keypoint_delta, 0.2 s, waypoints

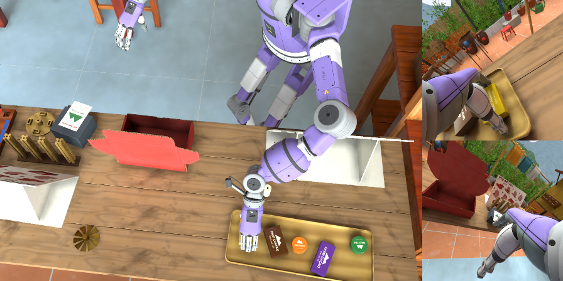R -293 1136 1056, -5 100 -8, -53 -9 -84, 96, tips 15 -12 123, 21 104 125, 4 106 125, -12 106 121. L 92 1339 397, 0 100 0, 9 0 100, 96, tips 15 9 124, 21 -102 125, 4 -103 126, -12 -103 122. Base. Camera 2142, -1 88 48, 100 2 0

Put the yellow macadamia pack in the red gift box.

Rt500500500i500502500m500500500r500500500 L500500499498500488500500512t500491500i500508500m500507499r500508500 B500500500
